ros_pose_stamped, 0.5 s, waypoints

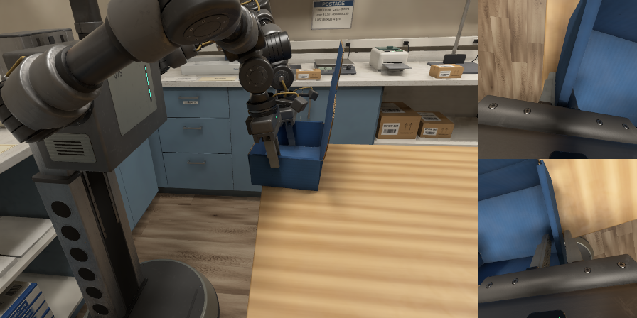R 504 -75 79, 22 1 -98, -9 -100 -3, 24. L 545 167 19, 20 -1 -98, -9 -100 0, 9. Base. Camera 533 -710 413, -16 87 -46, 99 16 -4
right_pose: {position: {x: 0.5036, y: -0.0750, z: 0.0787}, orientation: {x: -0.993, y: 0.046, z: -0.108, w: 0.011}}
right_gripper: {position: 0.0242}
left_pose: {position: {x: 0.5447, y: 0.1670, z: 0.0189}, orientation: {x: 0.994, y: -0.045, z: 0.102, w: 0.003}}
left_gripper: {position: 0.0090}
base: {forward: 0.0000, left: 0.0000, turn_left: 0.000}

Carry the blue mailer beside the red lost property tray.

right_pose: {position: {x: 0.4934, y: -0.0747, z: 0.1267}, orientation: {x: -0.985, y: 0.029, z: -0.126, w: 0.111}}
left_pose: {position: {x: 0.5446, y: 0.1670, z: 0.0179}, orientation: {x: 0.993, y: -0.047, z: 0.104, w: 0.000}}
left_gripper: {position: 0.0007}
